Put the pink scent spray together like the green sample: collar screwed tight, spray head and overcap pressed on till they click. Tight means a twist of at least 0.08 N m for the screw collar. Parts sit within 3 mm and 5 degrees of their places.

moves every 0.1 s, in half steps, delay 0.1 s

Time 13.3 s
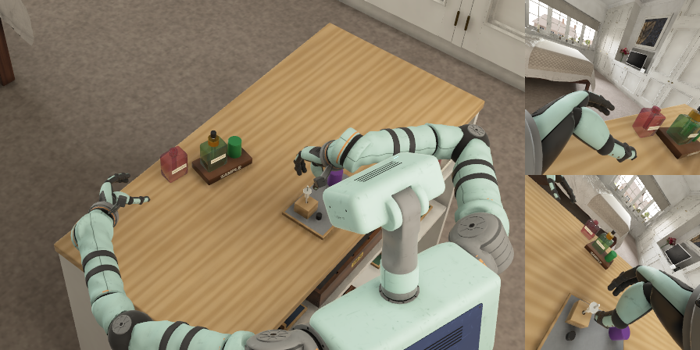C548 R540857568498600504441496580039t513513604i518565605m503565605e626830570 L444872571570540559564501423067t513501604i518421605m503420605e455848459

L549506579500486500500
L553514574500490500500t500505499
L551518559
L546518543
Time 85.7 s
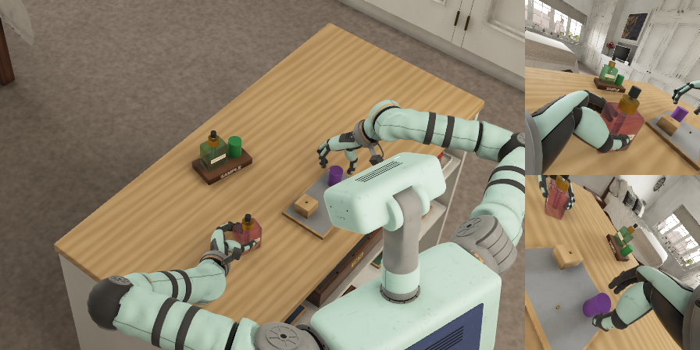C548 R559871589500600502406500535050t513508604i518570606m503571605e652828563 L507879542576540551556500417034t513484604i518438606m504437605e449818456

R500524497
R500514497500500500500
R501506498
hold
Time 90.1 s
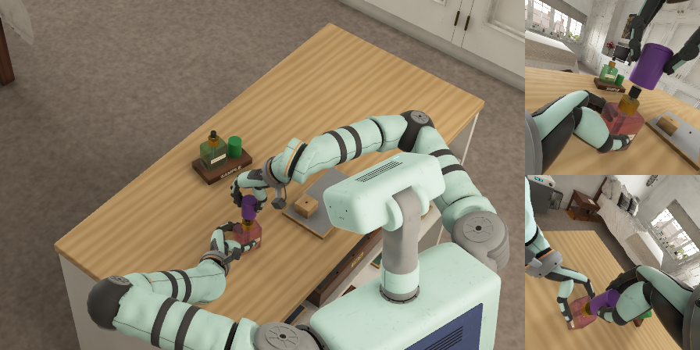C548 R507851542500600501411500546026t513521604i519558605m503559605e593817567 L507879542576540551556500417034t513484604i518438606m504437605e449818456

Rt503523493m501491497
R501498498
hold
R498500499
R498502499
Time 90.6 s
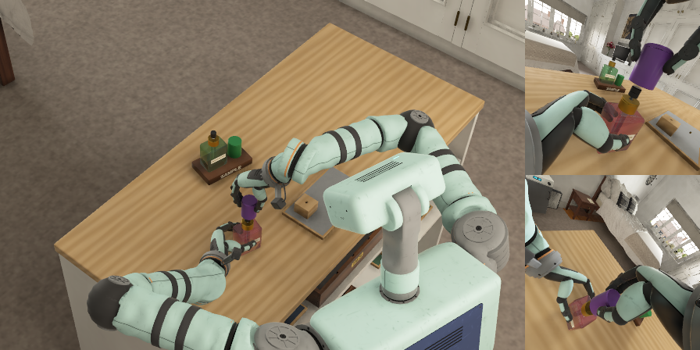C548 R507851542500600501412500547026t513521604i519558605m504559605e593817567 L507879542576540551556500417034t513484604i518438606m504437605e449818456

R498508499
R501514498
R504522498
R501528498
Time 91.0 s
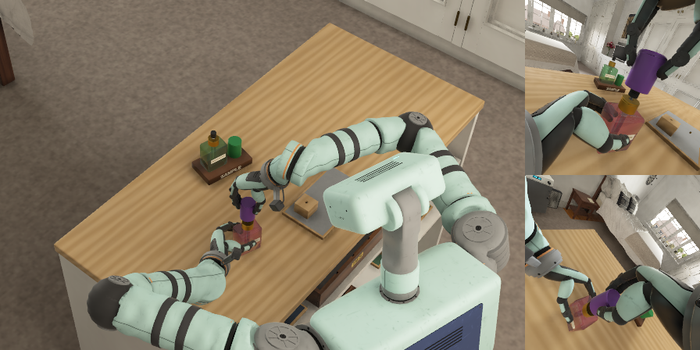C548 R506854542500600501412500547026t513521604i519558605m504559605e593820567 L507879542576540551556500417034t513484604i518438606m504437605e449818456

R501528498
R501524498
R501518498
R501512498
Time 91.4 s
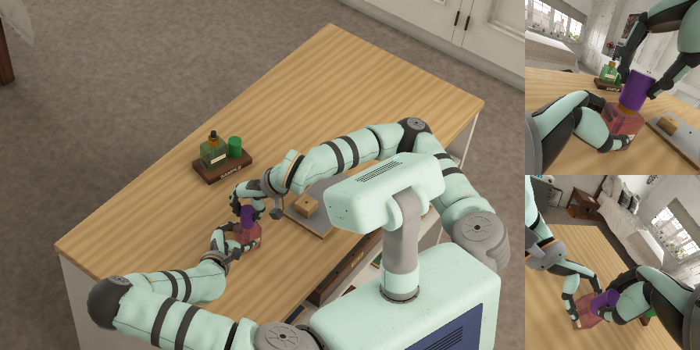C548 R506860542500600501412500547026t513521604i519558605m504559605e593824567 L507879542576540551556500417034t513484604i518438606m504437605e449818456

R501508498
R503508500
R503506500
R503508500
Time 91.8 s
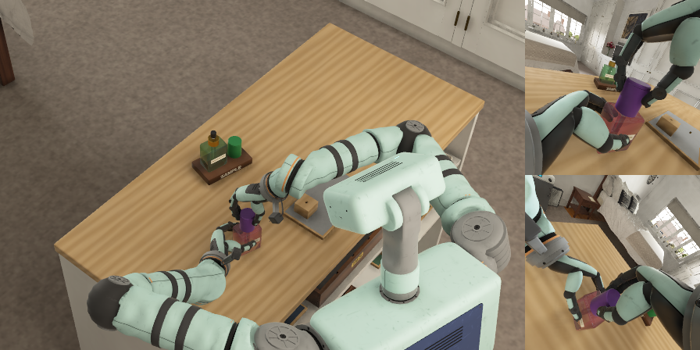C548 R506862541500600501412499547025t514521604i519558605m504559605e593825567 L507879542576540551556500417034t513484604i518437606m504437605e449818456

R501512498
R501512498
hold
hold
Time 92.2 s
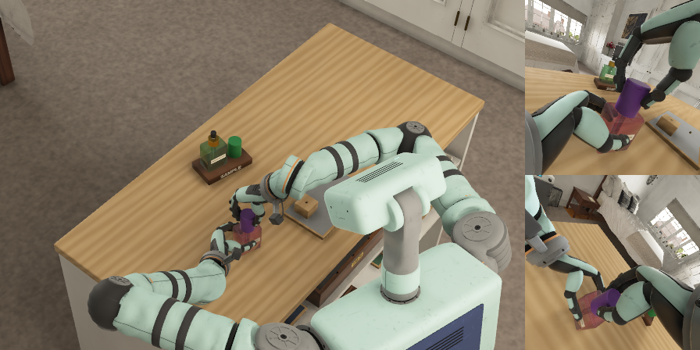C548 R506862541500600501412499547025t514520604i519558605m504559605e593825567 L507879542576540551556500417034t513484604i518437606m504437605e449818456

R502504501
R503496502
R503494500
R503494500
hold
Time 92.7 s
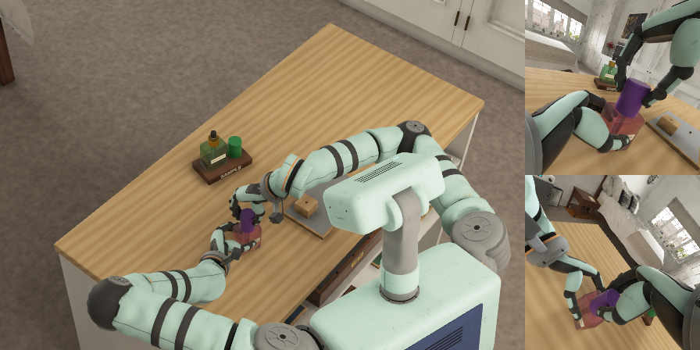C548 R506862542500600501412500547025t514520604i519558605m504559605e593825567 L507879542576540551556500417034t513484604i518438606m504437605e449818456

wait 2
Rt501512497i499493498m500495499 Lt500488498i500508499m500505499
R503496500t500499500i500499500m500499500 L501496498t501500500i500501500m500501500
Ri500501500m500501500 Lt500501500i500499500m500499500
R503494500t500499500i500502500m500502500 L501494498t500501500i500498500m500498500
R503482500t500499500i500502500m500502500 L496488492t500501500i500498500m500498500
R501464498t500498500i500502500m500503500 L488482486t500502500i500497500m500497500
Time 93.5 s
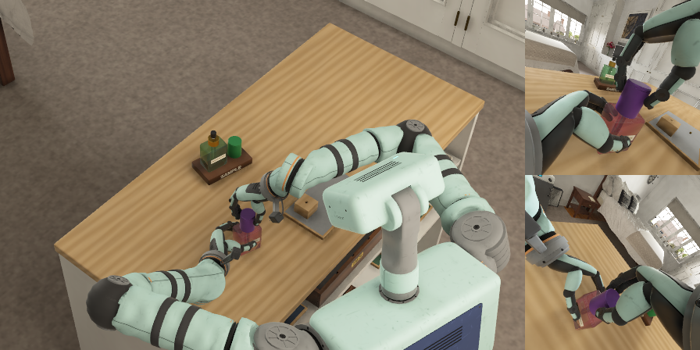C548 R506861542500600501412500547030t514518605i519560606m504561605e593824567 L506878542576540551556500417039t513487604i518435606m504435605e448818456

R501444498t499491500i500507500m500508500 L477478481t500508500i500492500m500492500
R501432498t499486500i499512500m500513500e494466498 L469472475t500512500i500488500m500487500
R502434497t499487500i499513500m500512500 L464466472t500513500i500487500m500487500
R502446497m500507500 L462466470i500491499
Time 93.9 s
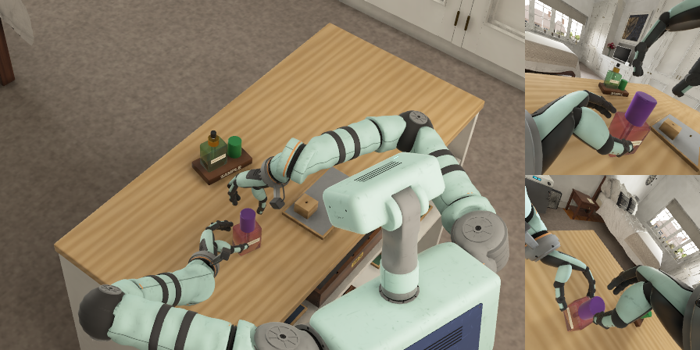C548 R506848542500600501412500547054t513506605i518572606m504573606e592816567 L499872537576540551556500417062t513497605i518423606m504423606e446814445

R501468498 L465470473
R503488500t500499500 L474476479
L488484489
hold
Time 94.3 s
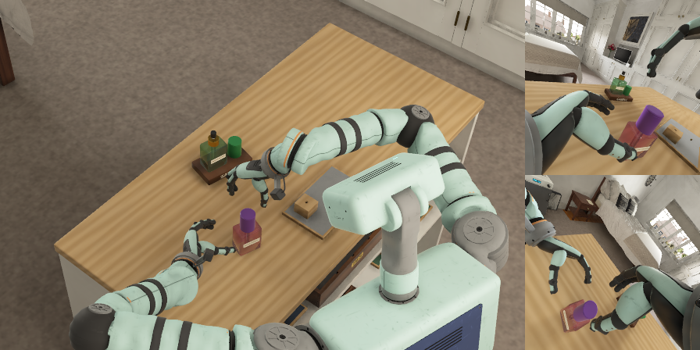C548 R506844541500600501412500547060t513503605i518575606m504575606e592813566 L493868533576540551556500417070t513502604i518419605m504419606e445811437

hold
hold
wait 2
L502498501
L503498502
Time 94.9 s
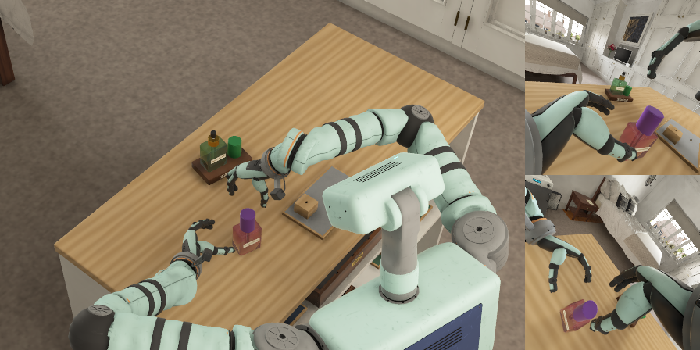C548 R506844541500600501412500547060t513503605i518575606m504575606e592813566 L493868533576540551556500417070t513502604i518419605m504419606e445811436

hold
hold
hold
hold
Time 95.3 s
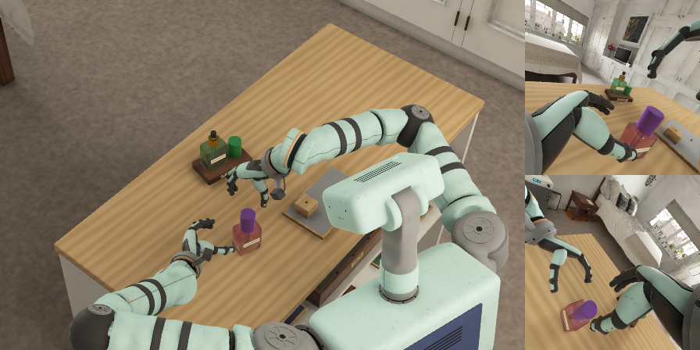C548 R506844542500600501412500547060t513503605i518575606m504575606e592813566 L493868533576540551556500417070t513502604i518419605m504419606e445811436

hold
hold
hold
hold
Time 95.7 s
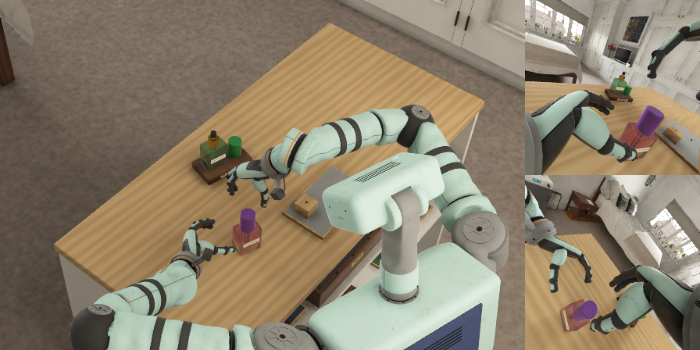C548 R506844542500600501412500547060t513503605i518575606m504575606e592813566 L493868533576540551556500417070t513502604i518419605m504419606e445811436

hold
hold
hold
hold
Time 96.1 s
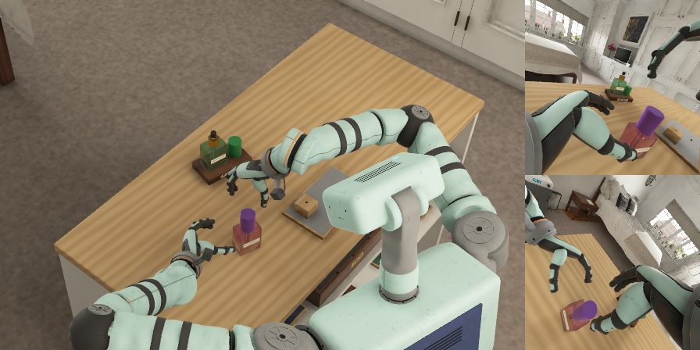C548 R506844542500600501412500547060t513503605i518575606m504575606e592813566 L493868533576540551556500417070t513502604i518419605m504419606e445811436

done
